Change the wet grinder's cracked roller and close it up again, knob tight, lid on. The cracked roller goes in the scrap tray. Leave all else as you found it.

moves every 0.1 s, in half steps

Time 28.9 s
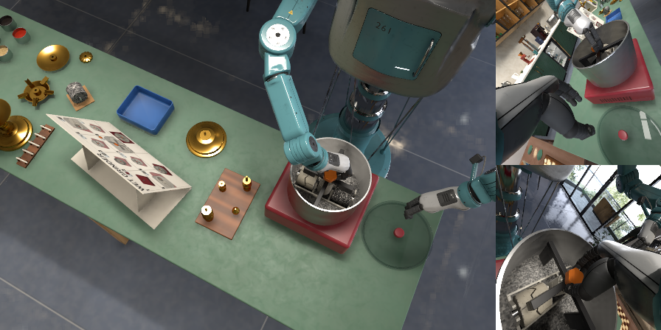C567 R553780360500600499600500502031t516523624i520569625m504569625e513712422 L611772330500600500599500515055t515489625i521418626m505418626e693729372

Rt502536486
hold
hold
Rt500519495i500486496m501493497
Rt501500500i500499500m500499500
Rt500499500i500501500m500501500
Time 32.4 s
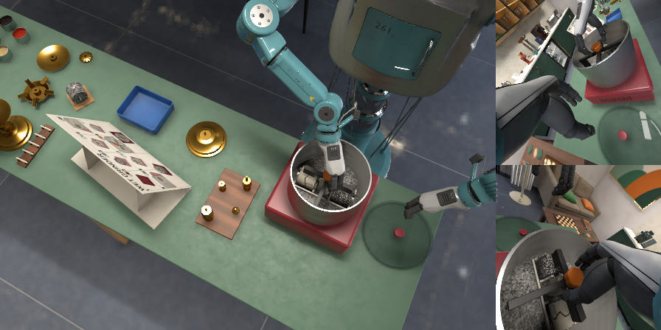C567 R553780360500600501507501400057t515511624i521583625m504583625e501703429 L611772330500600500599500515055t515489625i521418626m505418626e693729372

R500500498498580500500e535530476
R500500498500580500500
R500500498500580502500
R500500500502580502500
R500502500502580500500e561520469
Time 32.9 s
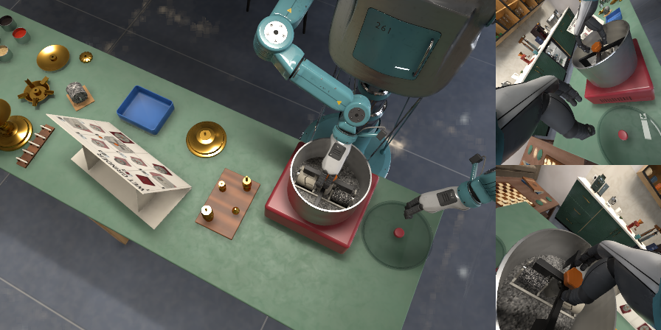C567 R553779359500600500440500420057t515511624i521583625m504583625e512710422 L611772330500600500599500515055t515489625i521418626m505418626e693729372

R500502500500580500500
R500502500500580502500
R500502500502576502500
R500502500502566500500
R500502500500552500500
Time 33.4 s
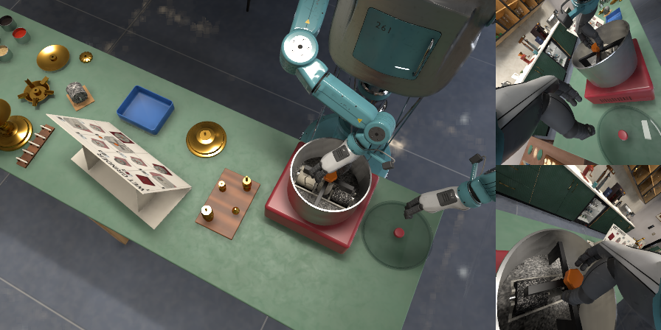C567 R553780359500600500403500476057t515511624i521583625m504583625e528716416 L611772330500600500599500515055t515489625i521418626m505418626e693729372

R500500502500538500500
R500500500500526502500
R498500500
R500500500500504500500
hold
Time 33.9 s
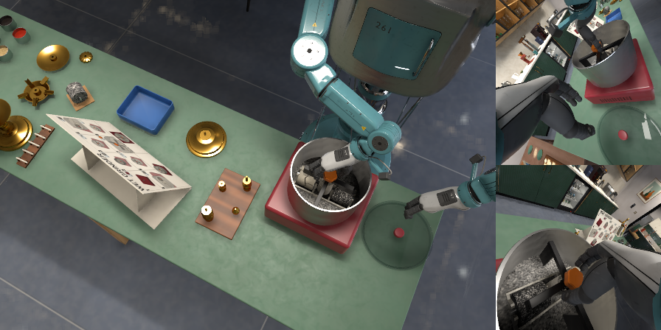C567 R553780359500600500400500496057t515511624i521583625m504583625e533718415 L611772330500600500599500515055t515489625i521418626m505418626e693729372

hold
Rt500502500i500498500m500499500
Rt500505500i500495500m500495500
Ri500495500
Rt500505500i500495500m500495500
Rt500504500i500495500m500495500
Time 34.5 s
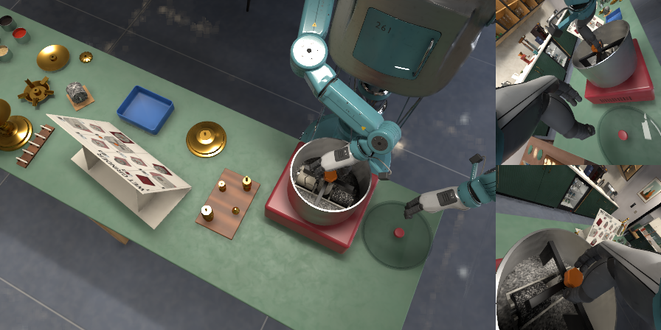C567 R553780359500600500400500497048t515515624i521577625m504578625e533718415 L611772330500600500599500515055t515489625i521418626m505418626e693729372

Rt500504500i500495500m500495500
Rt500504500i500495500m500495500
Rt500504500i500495500m500495500
Rt500499500i500495500m500496500
Rt500499500i500495500m500496500
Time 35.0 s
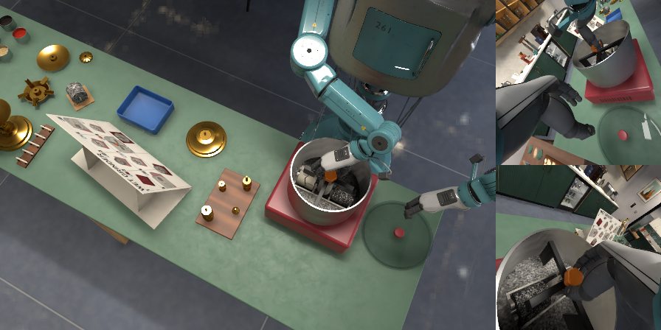C567 R553780359500600500400500496037t515518625i521570626m504570625e533718415 L611772330500600500599500515055t515489625i521418626m505418626e693729372

Ri501500500m500496500
Ri500501500m500496500
Rt500504499i500497499m500499500
Rt501519496i499487497m500495498
Rt502528493i499481495m500492497
Rt502527493m500491497
Rt502527493i499482495m500491497
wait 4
R500500500500494500500
R500500500500488500500
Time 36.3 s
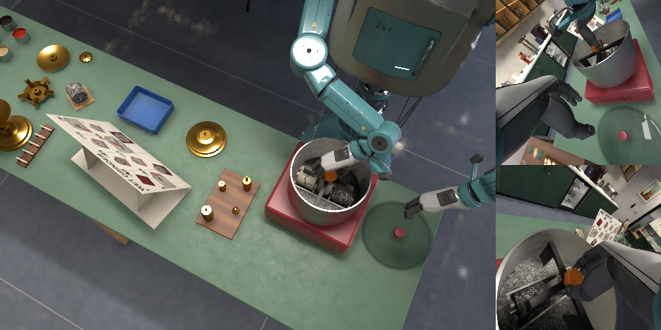C567 R553780359500600500400500495032t515520624i521568626m504567625e533717415 L611772330500600500599500515055t515489625i521418626m505418626e693729372

R500500500500482500500
R500500500500476500500
R502500500500470500500
R502500500500464500500
R502500500500462500500
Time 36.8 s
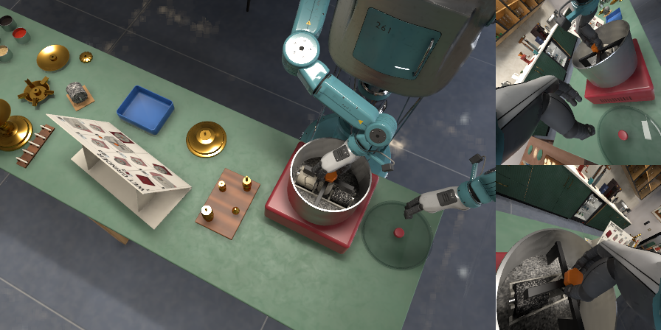C567 R553780359500600500404500472032t515520624i521568626m504567625e527717417 L611772330500600500599500515055t515489625i521418626m505418626e693729372

R502500500500460500500
R502500502500460498500
R502500502500462498500e466484509
R502500502500462500500t501528492i499480494m501490497
R502500502500460500500t501532490i499478492m501489496
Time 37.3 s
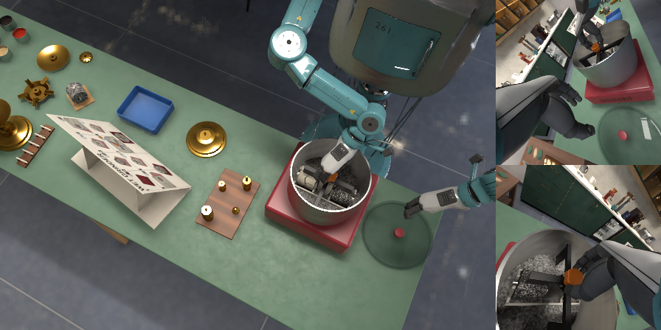C567 R553780359500600500419500441032t516521624i521568626m504567625e519714420 L611772330500600500599500515055t515489625i521418626m505418626e693729372

R502500502500460500500t502535488i499475491m501488495
R502500502502462500500t502536487i500474490m501487495
R502500502502462500500
R502500502500462498500
R502500502500460498500e471484515
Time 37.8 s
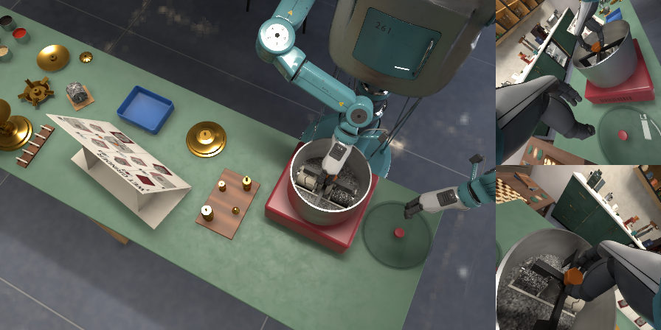C567 R553780359499600500444500417032t515521624i523568626m505568625e511711424 L611772330500600500599500515055t515489625i521418626m505418626e693729372

R502498502500460498500
R502498502500462500500
R502498502500462500500
R501498504500462500500
R500498502500460498500
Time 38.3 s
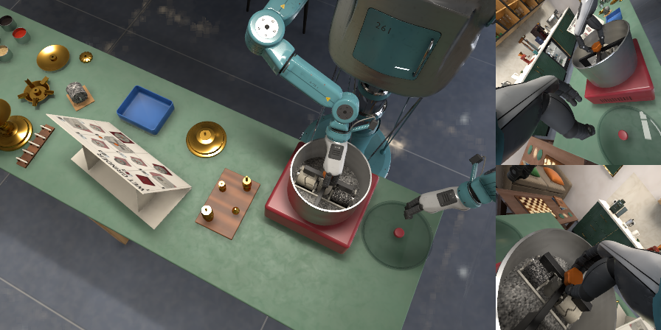C567 R553780359499600499476499403032t514522624i524568626m505568626e504708427 L611772329500600500599500515055t515489625i521418626m505418626e693729372

R500498502502460498500e479480512
R500498502500462500500
R500498502500462500500t505535487m500485494
R499498504500462500500
R499498504502462500500
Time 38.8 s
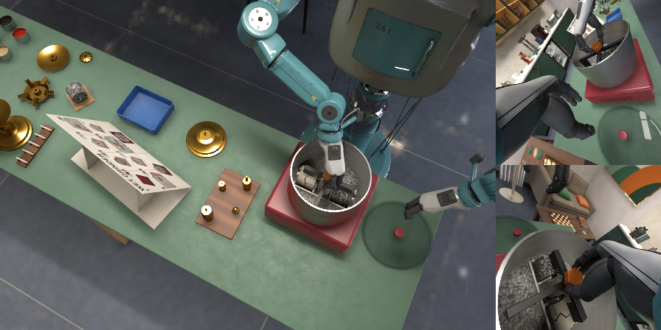C567 R553780359500600499511499401032t514522624i524568626m505568626e500705430 L611772329500600500599500515055t515489625i521418626m505418626e693729372

R499498504502462500500e494472501
R499498504502460500500
R499498504502460498500
R499498504502462498500
R499498506500462500500
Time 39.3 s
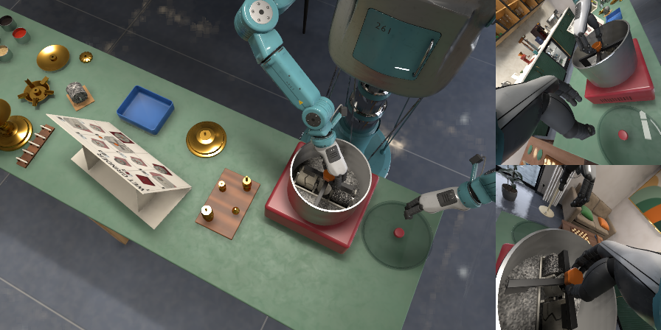C567 R553780360500600500545500410031t514522624i524568626m505569626e500698430 L611772329500600500599500515055t515489625i521418626m505418626e693729372

R499498506500462500500t506535488
R499498504502462500500
R497498504502462500500
R497498504500462500500e494534509
R497498504500460500500
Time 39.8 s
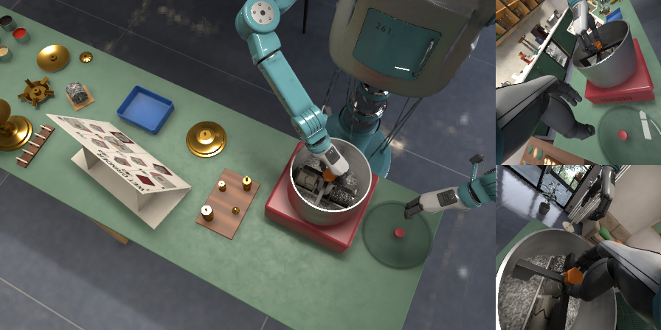C567 R553780360500600499572499431032t515522624i524568626m505568626e500699429 L611772329500600500599500515055t515489625i521418626m505418626e693729372

R497498504502460500500
R497498504502462500500
R497498504502462500500
R497498504502460500500t506535487i496474489
R497498504500460500500
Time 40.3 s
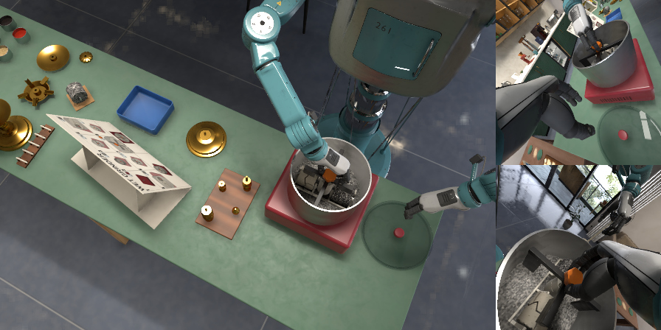C567 R553780360500600500592500460032t515522624i522568626m505568625e503708429 L611772329500600500599500515055t515489625i521418626m505418626e693729372

R495498503500462500500
R495498503502462500500e529504479
R495498503502460500500
R495498503502462502500
R495498503502470500500t500535487i503473490m501487495
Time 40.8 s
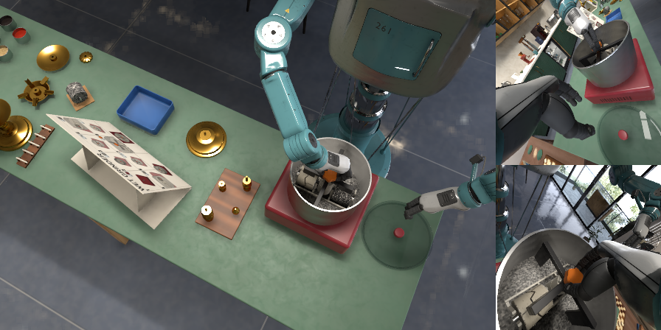C567 R553780360500600499600500493031t519522624i517569625m504567625e511711423 L611772329500600500599500515055t515489625i521418626m505418626e693729372

R495498505502478500500
R495498505500486500500
hold
hold
Rt502527492i498480493m500489496
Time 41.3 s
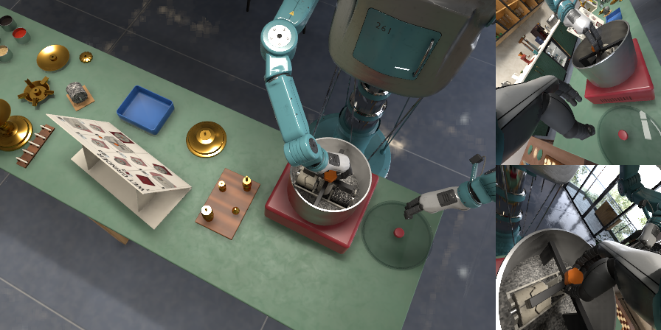C567 R553780360501600499600499504031t515522624i522568626m505568626e514712422 L611772329500600500599500515055t515489625i521418626m505418626e693729372

Rt501509499i499493499m500496499
Rt501499500i500501500m500501500
R496498501t501499500i501501500
Rt501499500i501501500m500501500
Rt500498500i500501500m500501500
Rt500495499i500505499m500505499
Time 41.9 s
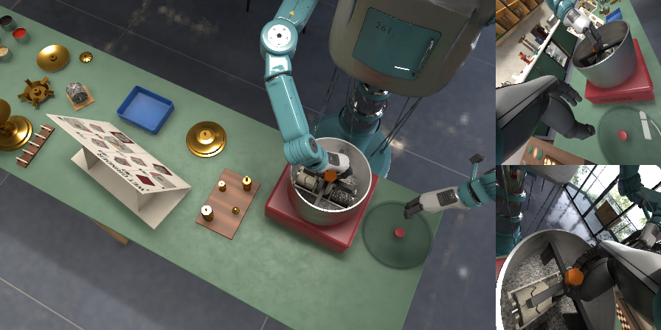C567 R553779360500600499600500504038t515519624i522572626m504572626e514712422 L611772330500600500599500515055t515489625i521418626m505418626e693729372

Rt500492500i499511499m500511499
Rt500492500i499511499m500512499
Ri499507500m500507500
Rt500498500m500502500
Rm500499500
Ri500499500
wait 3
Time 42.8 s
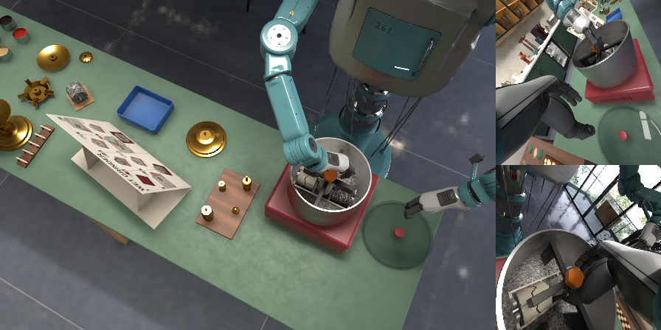C567 R553779360500600500600500504057t515511624i521582625m504583625e514712422 L611772330500600500599500515055t515489625i521418626m505418626e693729372

R500500500500512500500
R500500500500524500500
R500500500500536500500
R500500500500548500500e458488524
R500500500500562500500
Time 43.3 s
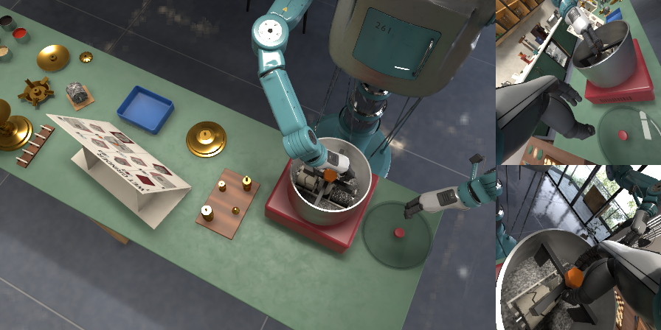C567 R553780360500600500598500480057t515511624i521582625m504582625e507710426 L611772330500600500599500515055t515489625i521418626m505418626e693729372

R502500500500572500500e454462528
R502500500500572498500
R502500498500566498500e488434498
R502500498500558498500
R500498498500548500500
